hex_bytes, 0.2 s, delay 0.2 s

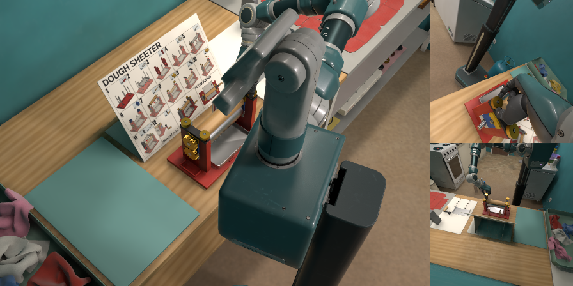R 114 1026 975, 0 100 -1, -18 0 -98, 11, tips 9 27 123, 17 63 125, 6 44 69, -10 42 61, -22 41 55. Base. Camera 1220, 0 80 60, 100 0 0

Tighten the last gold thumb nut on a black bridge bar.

8058007FF800800800CEA7FE77D80C7F287C80D8008008008008008008008008008007FF7FE
